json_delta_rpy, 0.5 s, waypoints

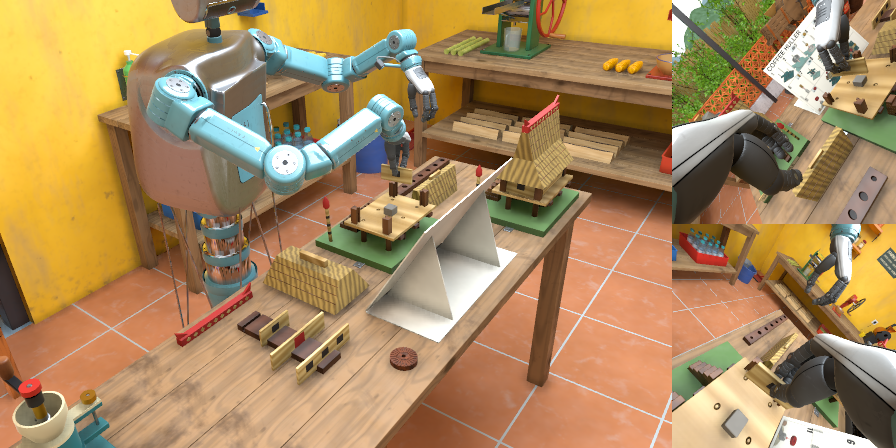R 528 36 959, -1 0 -100, 23 97 0, 1, tips 16 39 125, 24 54 126, 6 55 125. L 547 294 1018, 0 1 -100, -79 61 0, 27, tips 16 -26 124, 24 -68 126, 6 -68 125. Base. Camera 820 -1407 1641, -27 82 -50, 96 28 -5

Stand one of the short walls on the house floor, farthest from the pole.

{"right": {"position": {"x": 23.8, "y": 45.1, "z": -25.0}, "rotation": {"roll": -0.1, "pitch": -0.5, "yaw": -8.1}, "grip": 0.00, "thumb": {"thumb_x": 2.5, "thumb_y": 13.9, "thumb_z": -5.0}, "index": {"index_x": -1.9, "index_y": -7.6, "index_z": -2.9}, "middle": {"middle_x": -0.4, "middle_y": -6.0, "middle_z": -2.8}}, "left": {"position": {"x": -0.1, "y": 0.0, "z": 0.0}, "rotation": {"roll": -0.1, "pitch": 0.0, "yaw": 0.0}, "thumb": {"thumb_x": 0.2, "thumb_y": -0.6, "thumb_z": 0.0}, "index": {"index_x": 0.0, "index_y": -0.1, "index_z": 0.0}, "middle": {"middle_x": 0.0, "middle_y": 0.5, "middle_z": 0.0}}}
